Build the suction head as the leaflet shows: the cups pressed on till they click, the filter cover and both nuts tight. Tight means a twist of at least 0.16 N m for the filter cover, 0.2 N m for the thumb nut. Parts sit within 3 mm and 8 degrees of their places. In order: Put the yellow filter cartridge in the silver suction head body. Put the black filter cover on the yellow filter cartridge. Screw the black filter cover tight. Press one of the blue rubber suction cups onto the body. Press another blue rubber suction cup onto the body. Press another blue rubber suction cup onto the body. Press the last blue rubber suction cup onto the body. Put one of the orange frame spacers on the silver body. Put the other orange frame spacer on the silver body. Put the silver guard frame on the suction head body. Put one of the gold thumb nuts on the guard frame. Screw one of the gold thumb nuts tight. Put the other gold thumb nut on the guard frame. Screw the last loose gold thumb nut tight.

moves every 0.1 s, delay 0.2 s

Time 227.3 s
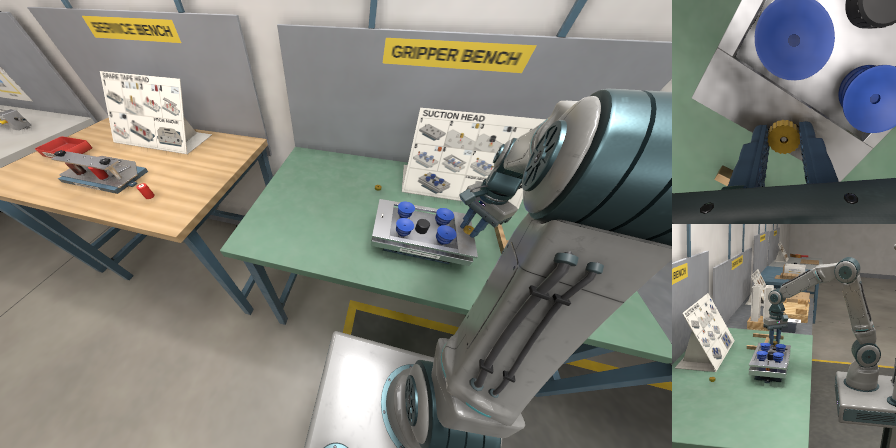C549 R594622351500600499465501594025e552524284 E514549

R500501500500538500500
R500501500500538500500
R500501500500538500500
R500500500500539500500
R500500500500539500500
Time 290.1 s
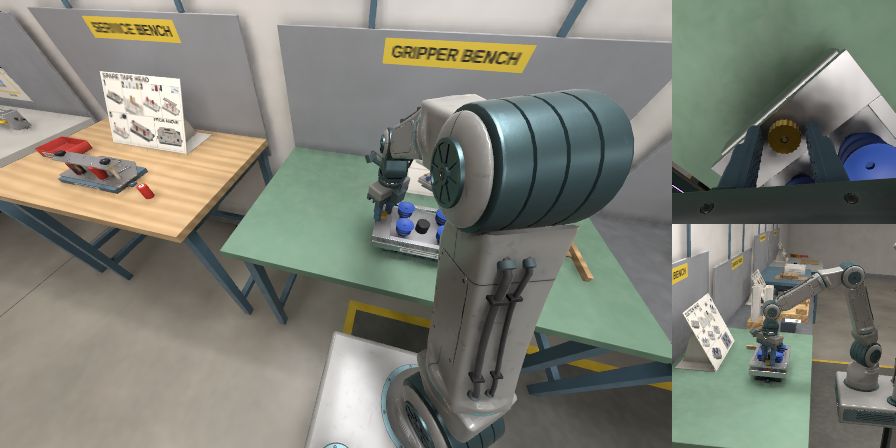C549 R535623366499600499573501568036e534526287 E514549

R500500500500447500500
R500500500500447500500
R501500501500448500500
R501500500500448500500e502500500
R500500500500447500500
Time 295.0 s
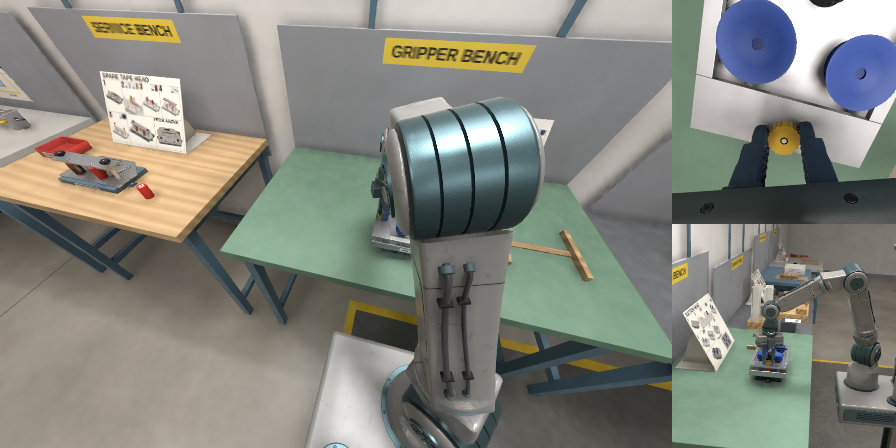C549 R535623366500600501511501401025e522528287 E514549

R499500500500540500500
R499500500500541500500e485505501
R500499500501538500500
R500499500501524500500
hold
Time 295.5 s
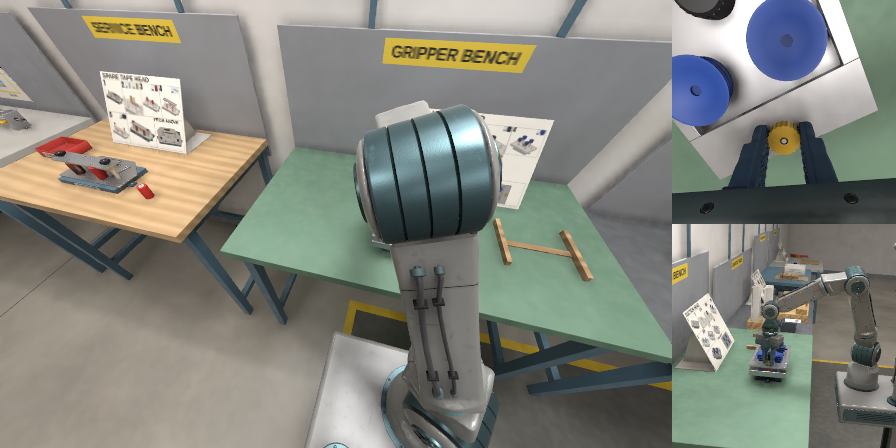C549 R535623366501600500434501425025e516530288 E514549

R500499500500501500500
hold
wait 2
R499499500500500500514
R499499500500500500511
hold
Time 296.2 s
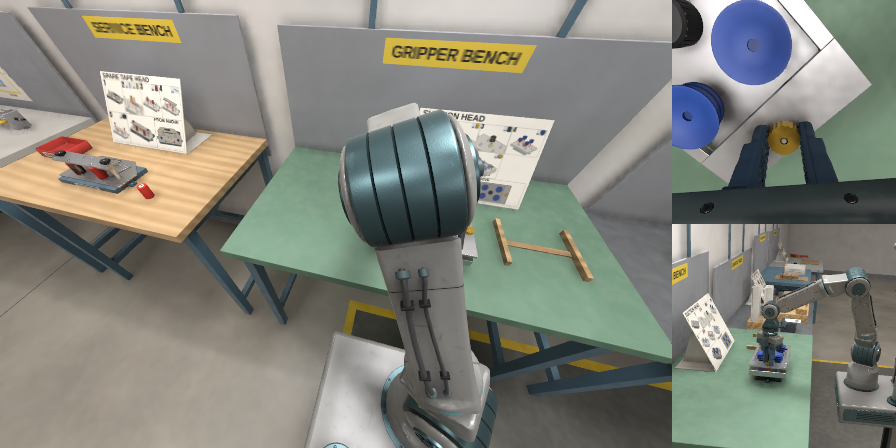C549 R535623366501600501420501440025e514531288 E514549

hold
R501500500500496500500
R501500500500478500500
R500500500500459500500
R500500500500449500500
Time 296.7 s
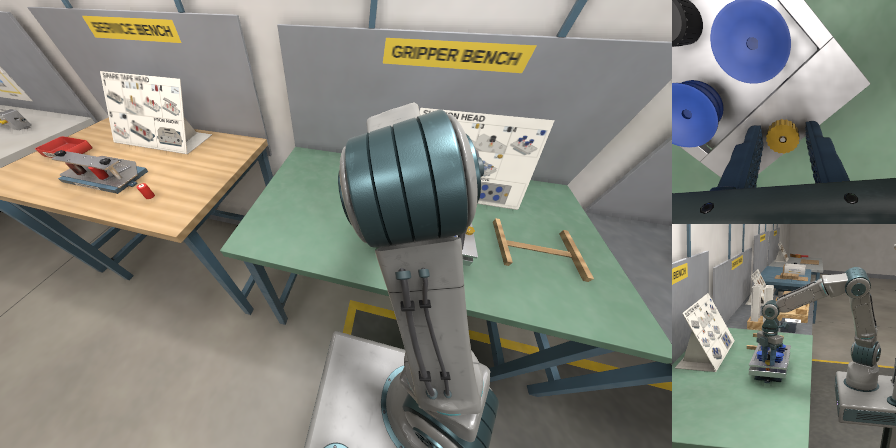C549 R535623366501600501421501439036e514530288 E514549

R500500500500447500500
R501500500500447500500
R500500500500447500500e510497500
R500500500500447500500
R500500500500447500500
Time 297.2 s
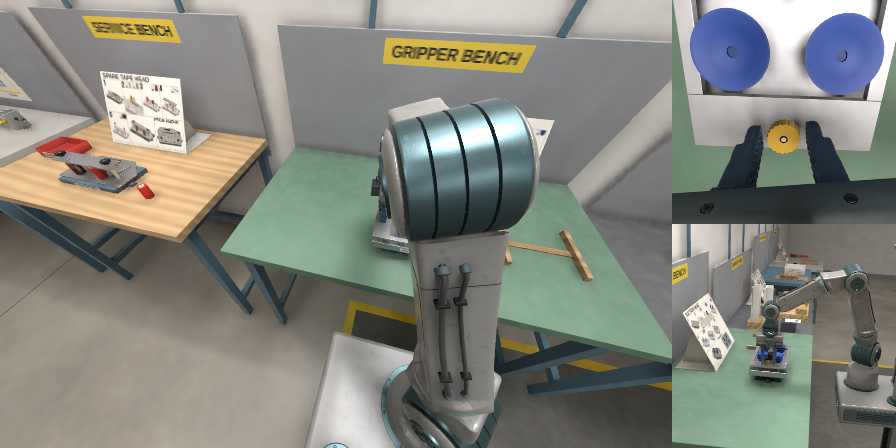C549 R535623366500600501497501400036e523528287 E514549

R501499500500448500500
R500499500500448500500
R500500500500447500500
R500500500500447500500
R500500500500447500500
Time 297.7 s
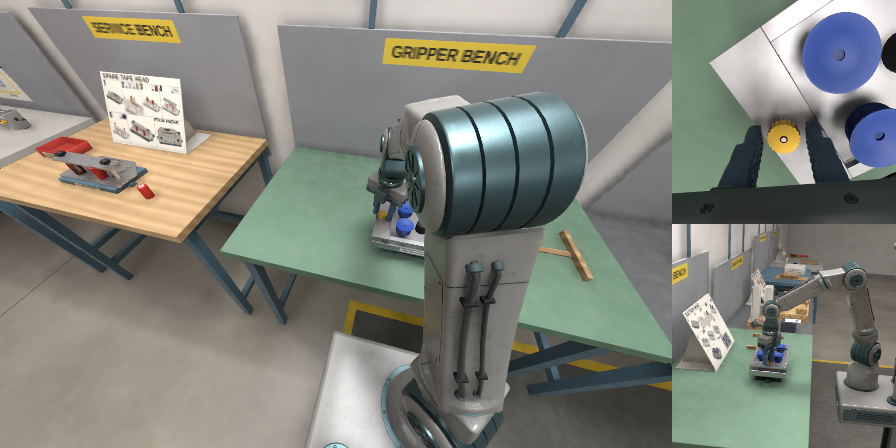C549 R535623366499600501581501442036e528527287 E514549

R500500500500447500500
R501500500500447499500e504500500
R500500500500447499500
R499500500500447500500
R501500500500447500500
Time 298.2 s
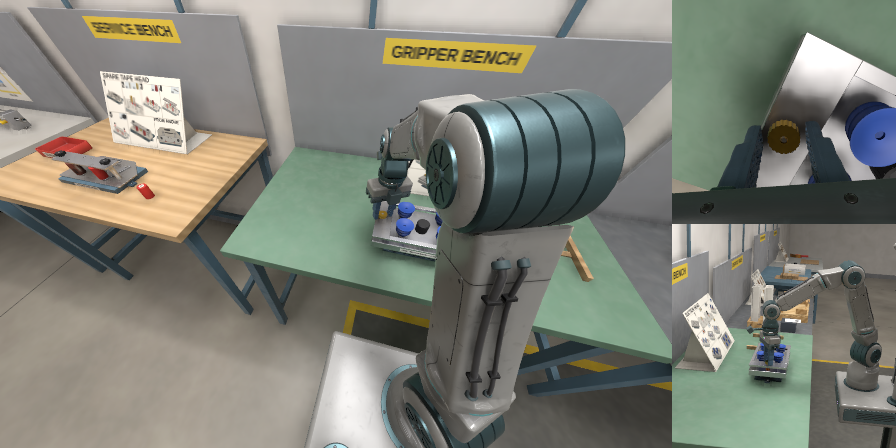C549 R535623366499600500594501535036e532526287 E514549

R501499499500447500500
R500500499500447500500
R500500500500448500500
R500500501500448500500
R500500500500447500500
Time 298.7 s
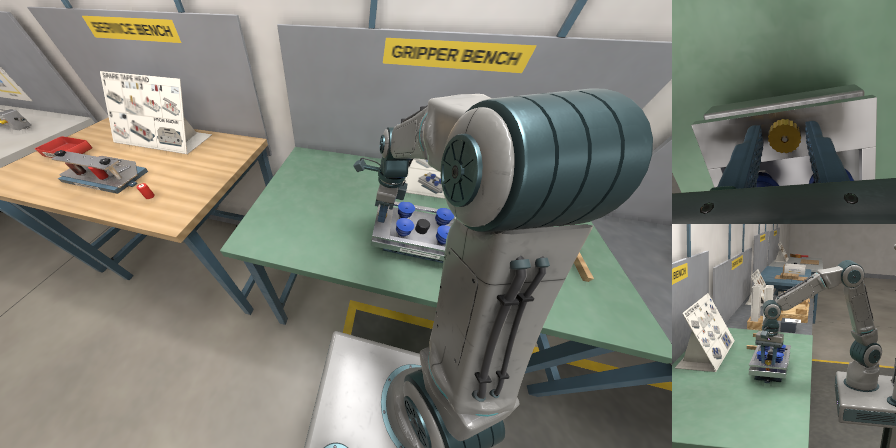C549 R535623366499600499523501597036e536525287 E514549

R500500500500447500500
R500500500500447500500e502500500
R500500500500451500500
R499500500500469500500
R501500500500488500500
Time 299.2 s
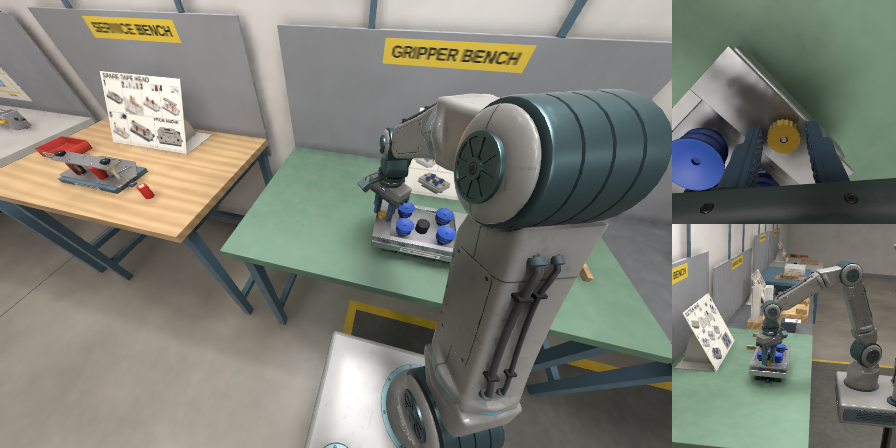C549 R535623366500600499439501580036e539525287 E514549

hold
hold
R500500500500501500464
hold
hold
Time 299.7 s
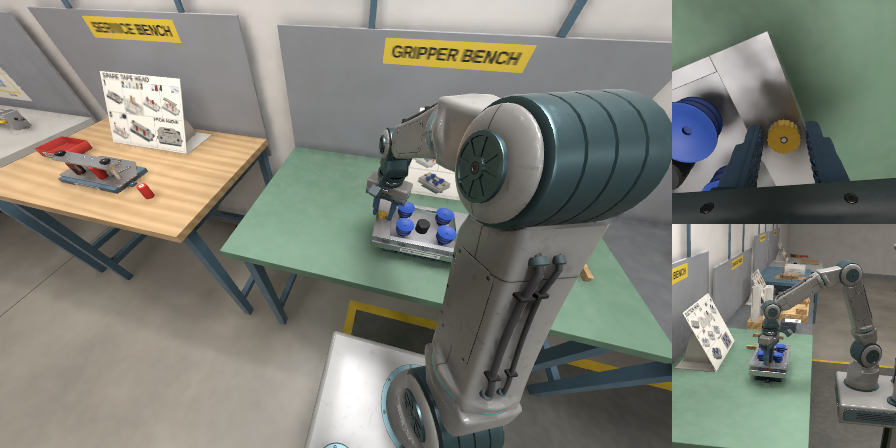C549 R535623366501600499414501551036e540525288 E514549

hold
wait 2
R500500500500516500500
R500500500500532500500
R500500500500539500500
R500500500500539500500
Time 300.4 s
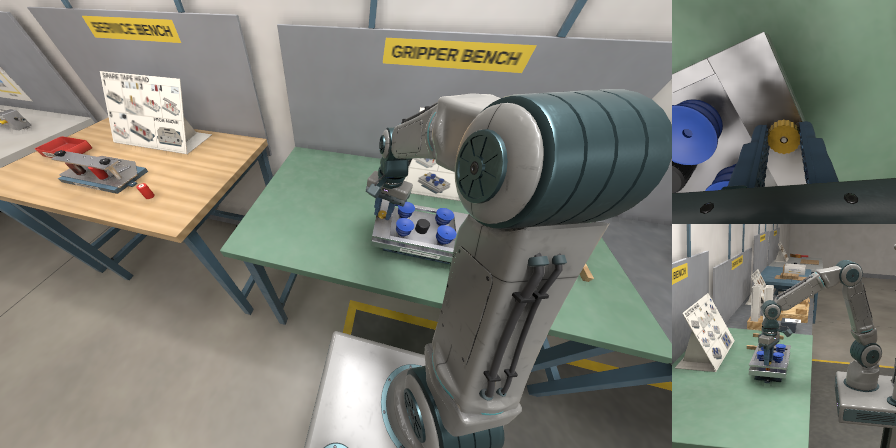C549 R535623366501600499419501559025e539525288 E514549

R500500500500539500500
R500500500500539500500
R500500500500539500500
R500500500500539500500
R500500500500539500500
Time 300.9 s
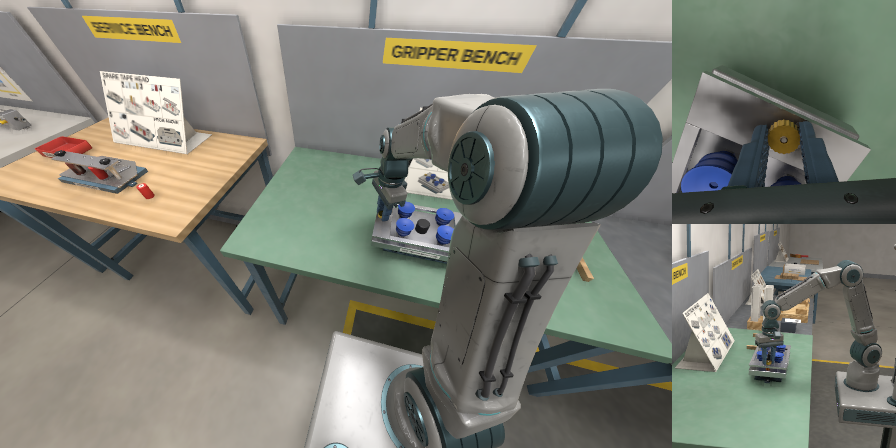C549 R535623366500600499478501598025e538526287 E514549

R500500500500539500500
R500500500500539500500e492500499
R500500500500539500500
R500500500500539500500
R500500500500539500500
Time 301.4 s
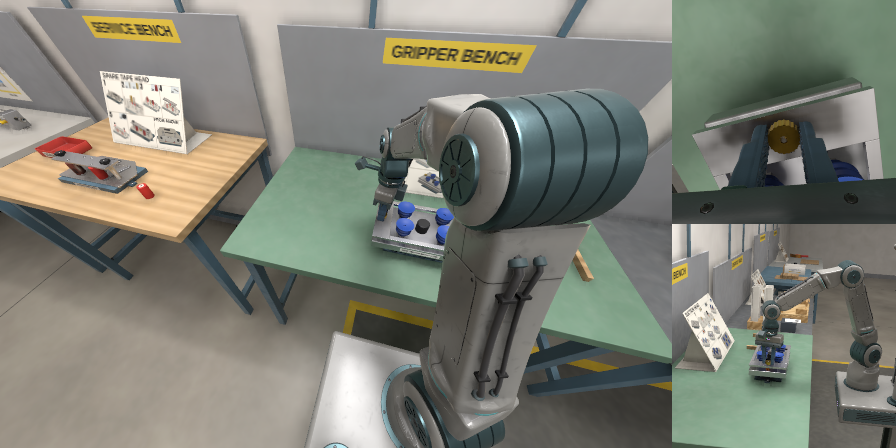C549 R535623366499600499549501587025e535526287 E514549

R500500499500539500500
R500500499500539500500
R500500499500539500500
R500500499500539500500
R500500499500539500500
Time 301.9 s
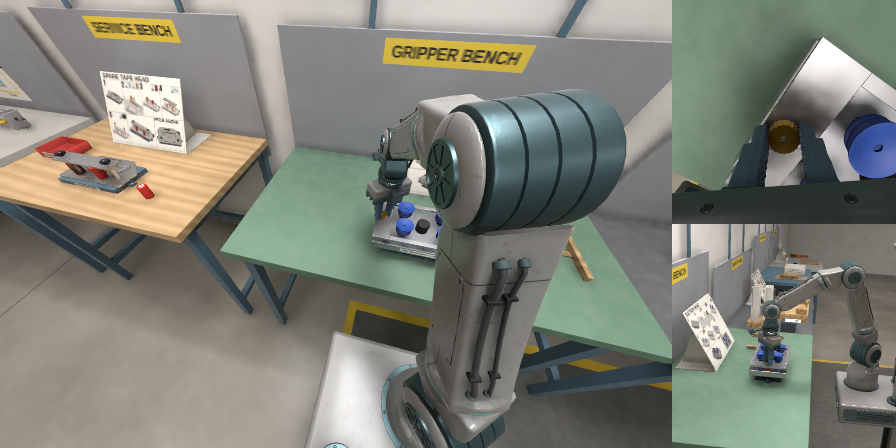C549 R535623366499600500594501533025e532526287 E514549

R500500499500539500500
R500500499500539500500e491502500
R500500499500539500500
R500500500500539500500
R500500500500539500500
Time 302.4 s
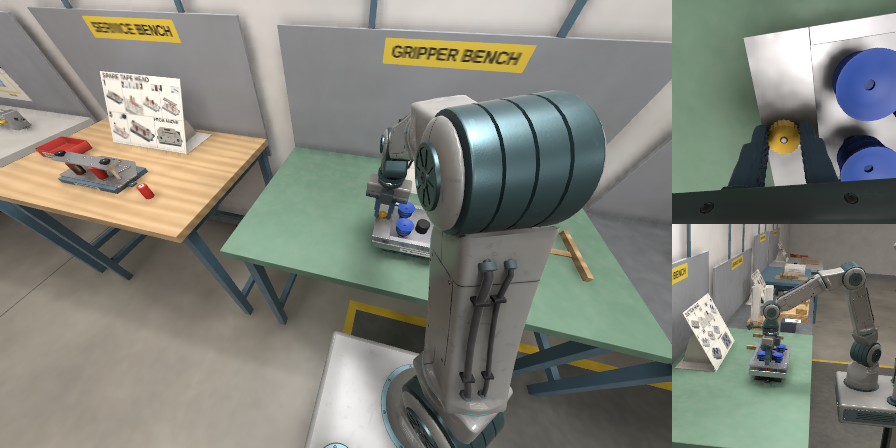C549 R535623366499600501593501462025e529526287 E514549

R500500500500539500500
R500500500500539500500
R500500500500539500500
R500500500500539500500
R500500500500539500500e488503500
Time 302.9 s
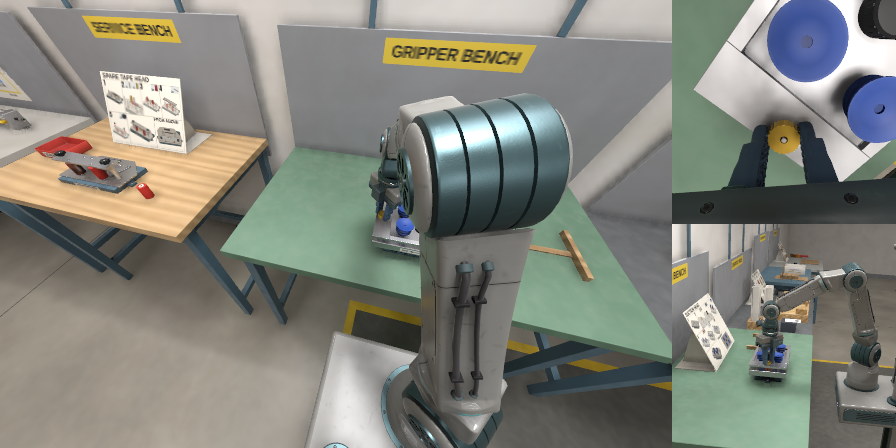C549 R535623366500600501544501410025e526527287 E514549

R500500500500538500500
R500500500500534500500
R500500500500529500500
R500500500500524500500
R500500500500522500500
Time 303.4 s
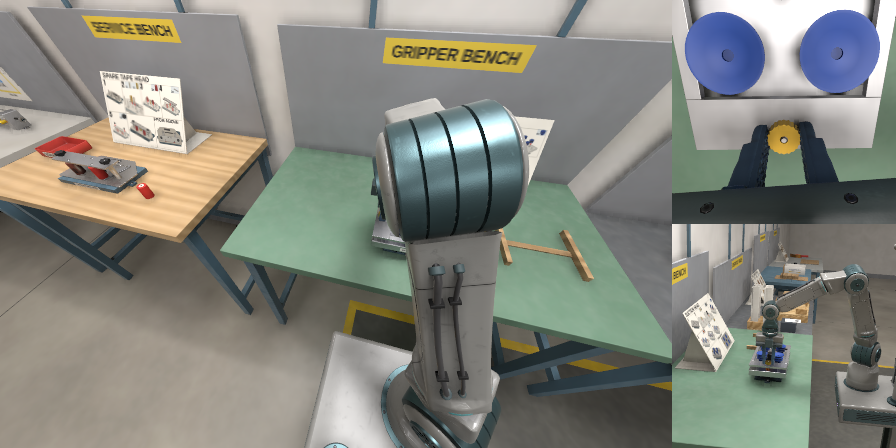C549 R535623366501600501482501402025e520528287 E514549

R500500500500521500500
R500500500500520500500
R500500500500520500500
R500500500500520500500
R500500500500518500500
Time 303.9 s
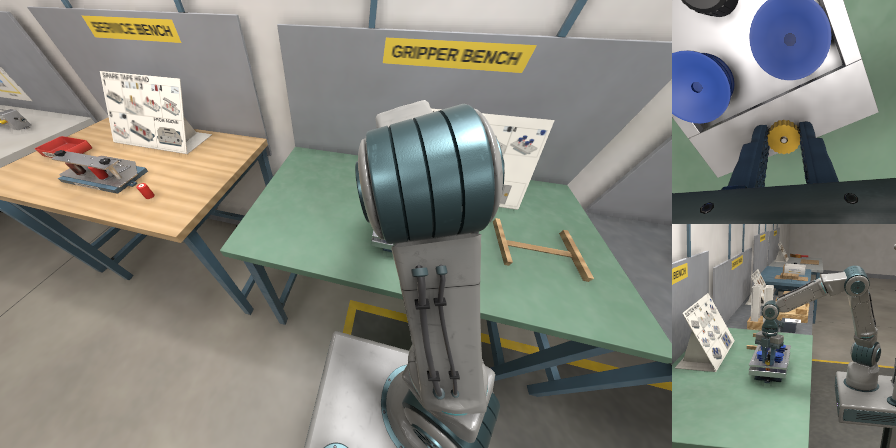C549 R535623366501600501440501420025e517529288 E514549

R500500500500514500500
R500500500500508500500
hold
R501500499500501500500
hold
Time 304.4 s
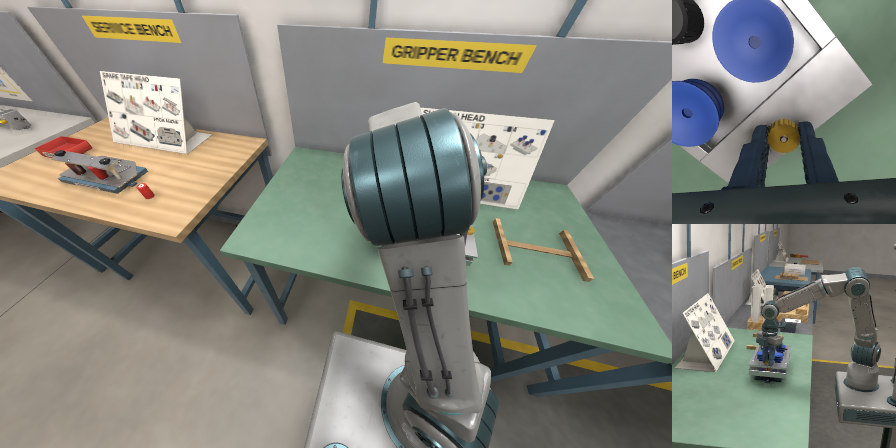C549 R535623366501600500420501440025e515530288 E514549

R501500499500501500500
R501500499500505500500e495501500
R500500499500510500500
R500500499500513500500
R500500500500514500500
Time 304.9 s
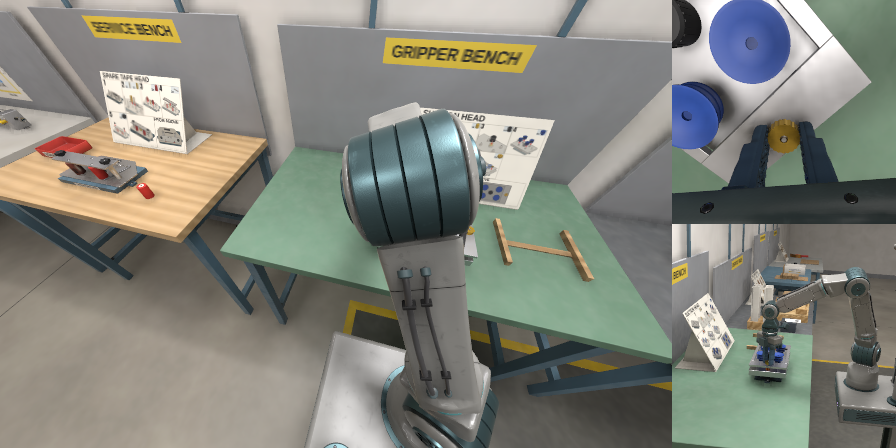C549 R535623366501600501419501441025e514531288 E514549

R500500500500514500500
R500500500500514500500
R500500500500514500500
R500500500500513500500
R500500500500509500500
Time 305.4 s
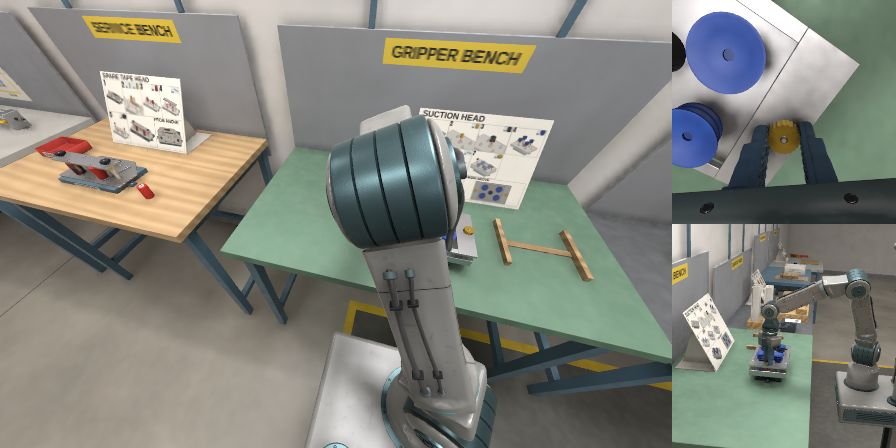C549 R535623366501600500407501463025e511532288 E514549

hold
hold
R500500500500506500500
R500500499500511500500
R500500500500513500500
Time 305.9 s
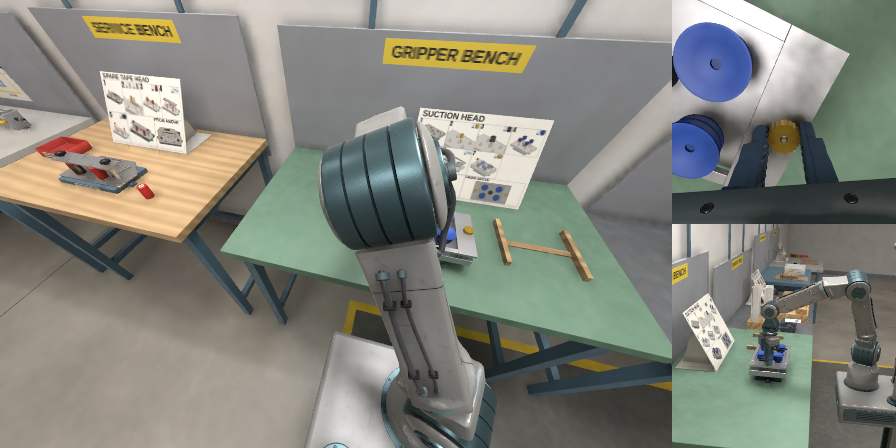C549 R535623366501600500403501475025e510532288 E514549

R500500500500513500500
R500500500500513500500
R500500500500512500500
R500500500500512500500
R500500500500512500500
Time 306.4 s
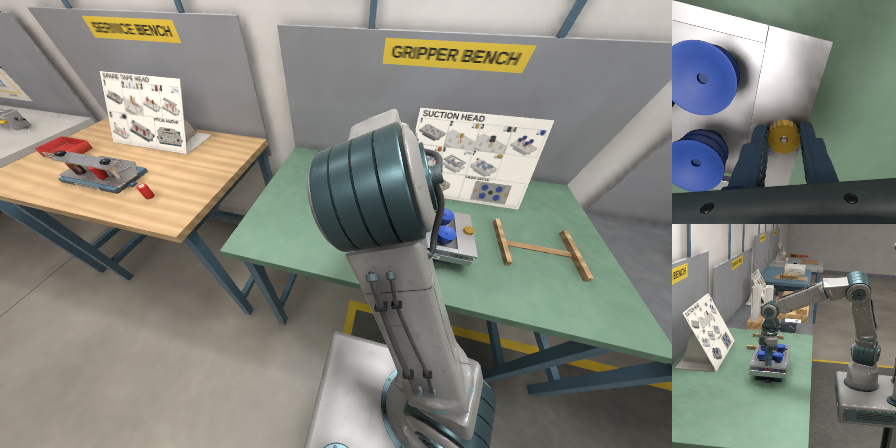C549 R535623366501600500400501493026e508534288 E514549

hold
R500500499500503500500
hold
hold
R500500499500504500500e493504501
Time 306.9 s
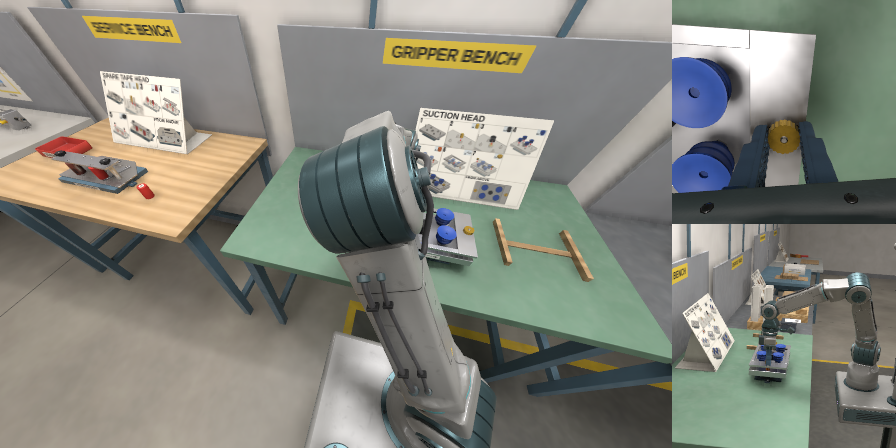C549 R535623366501600500401501510025e506535289 E514549

R500500499500508500500
R500500500500510500500e487508503
R500500500500510500500
R500500500500507500500
hold
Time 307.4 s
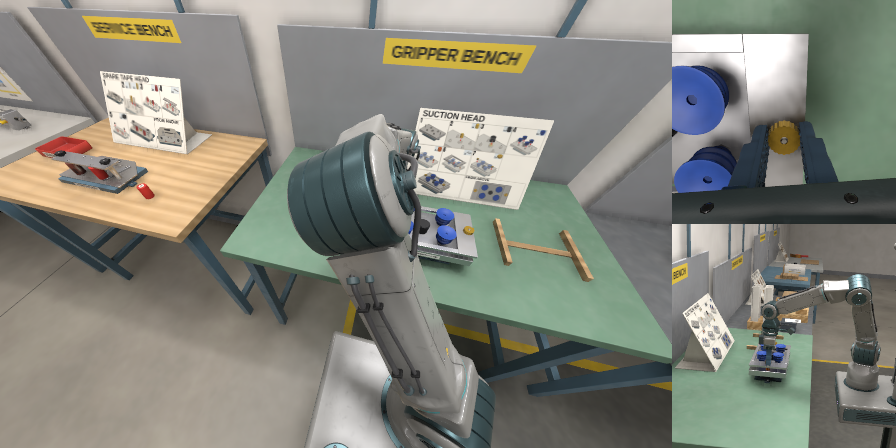C549 R535623366501600500401501517025e502536289 E514549

hold
R500500500500501500523
hold
hold
hold
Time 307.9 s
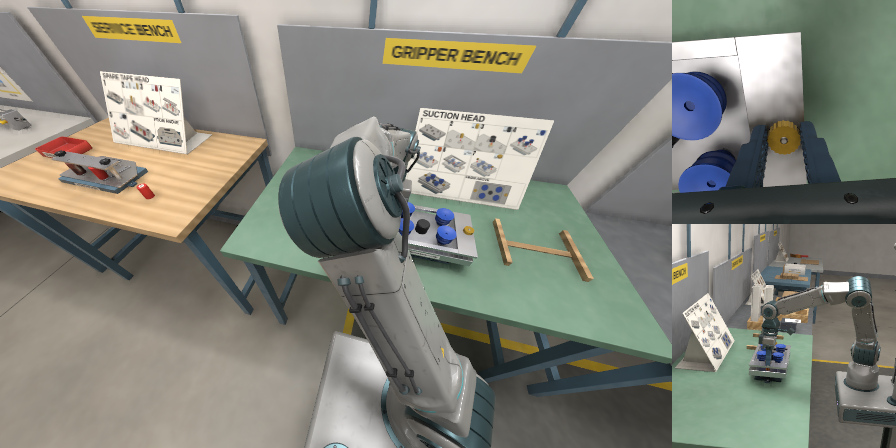C549 R535623366501600500403501524043e501537289 E514549

hold
hold
R501488500500496500500e495503498
R500477499500492500500e494502495
R498470499500488500500
R498469500500485500500
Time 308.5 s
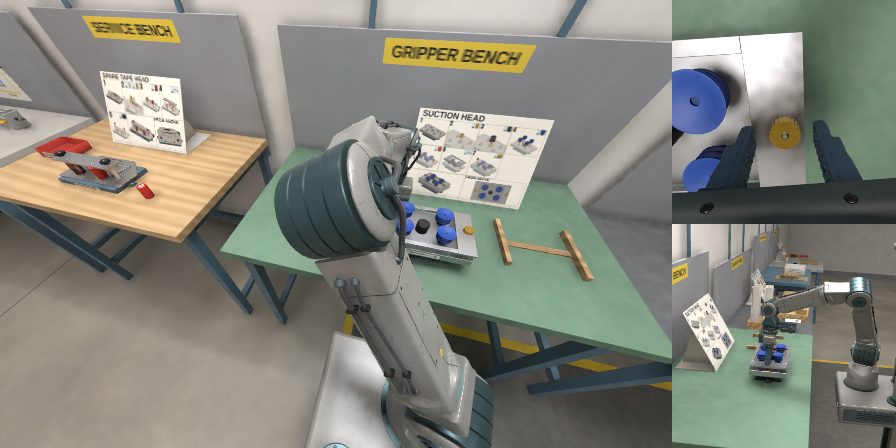C549 R535621366501600500403501523048e500538289 E514549

R497474501500483500500
R494482501500482500500
R493486501499482500500
R494486501500483500500
R494486500500483500500
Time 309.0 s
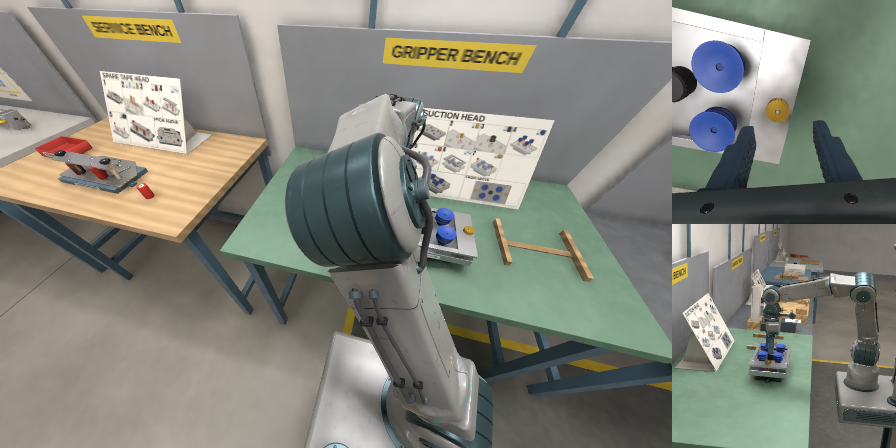C549 R533607366501600500400501492048e504534284 E514549

R494486499500482500500
R494487499500482500500
R494486500500483500500
R495486500500483500500
R494486500500482500500
